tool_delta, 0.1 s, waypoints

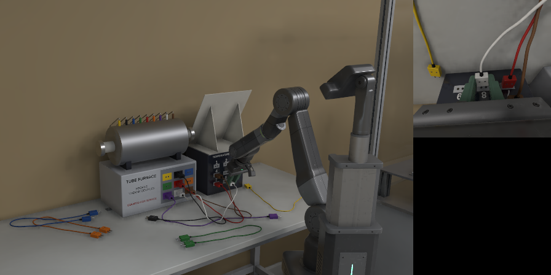R 123 722 1951, -29 87 40, -81 0 -59, 24. Base. Camera 781, 0 25 97, 100 -1 0

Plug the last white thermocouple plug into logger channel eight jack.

R497499501500499500476 B500500500
